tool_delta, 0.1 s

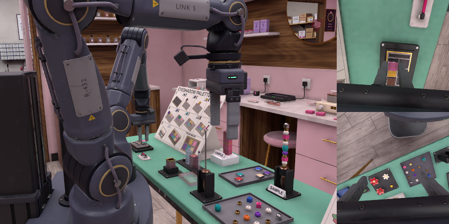R 111 158 641, 0 100 0, -12 0 99, 110. L -126 403 1421, 0 100 0, -89 0 -45, 21. Base. Camera 451, 0 19 98, 100 2 0

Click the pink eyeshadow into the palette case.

R500500500 L500500503500500499495
